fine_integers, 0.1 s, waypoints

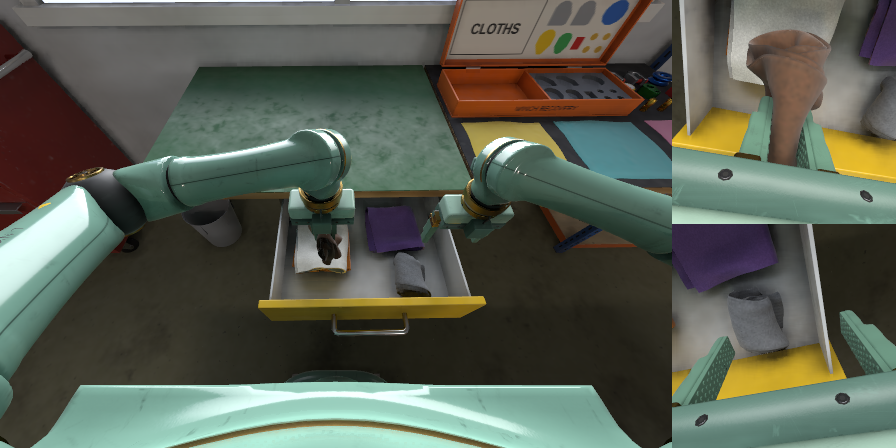R 430 -246 826, 5 0 -100, 1 -100 0, 97. L 428 24 837, 1 -1 -100, 1 -100 1, 20. Base. Head 0 57. Camera 170 0 1280, 54 0 -84, 0 -100 0
42978,-24591,82606,-31391,-111,-722,9708,42820,2365,83743,31352,164,140,2049,0,0,0,9,9990

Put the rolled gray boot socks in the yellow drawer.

43574,-26443,83750,-31445,-63,-571,9220,42260,620,82351,30842,103,840,1690,-22,-16,2,37,9974
